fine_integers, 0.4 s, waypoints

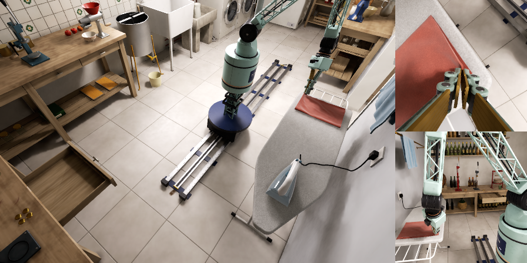R 596 -82 924, 9 -47 -88, -68 62 -40, 2. Base. Camera 631 -1543 1864, -37 53 -76, 81 59 2
59642,-8194,92375,11171,-27366,7344,213,0,0,0

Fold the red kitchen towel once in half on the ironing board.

59545,-8094,91917,11166,-27440,7134,52,0,-7,0
